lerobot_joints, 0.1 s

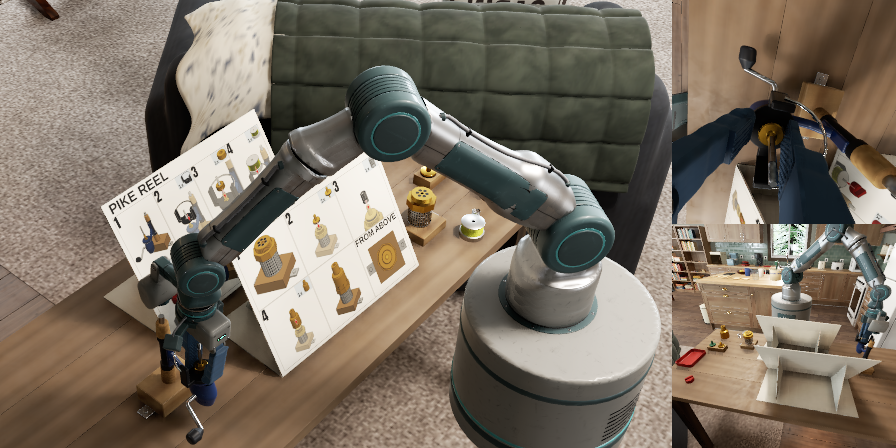R joints -57 46 91 -8 39 151, 391 509 145, 11 0 -99, 99 4 11, 31. Torso joints 263. Base. Camera -522 1134 1410, 52 -55 -66, -70 -71 3
{"j1.pos": -56.8, "j2.pos": 46.1, "j3.pos": 91.1, "j4.pos": -8.4, "j5.pos": 39.1, "j6.pos": 150.9, "grip.pos": 35, "t1.pos": 262.8, "forward.pos": 0.0, "left.pos": 0.0, "turn_left.pos": 0.0}

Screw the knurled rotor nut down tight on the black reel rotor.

{"j1.pos": -56.2, "j2.pos": 45.6, "j3.pos": 92.0, "j4.pos": -4.3, "j5.pos": 36.4, "j6.pos": 116.4, "grip.pos": 35, "t1.pos": 262.8, "forward.pos": 0.0, "left.pos": 0.0, "turn_left.pos": 0.0}
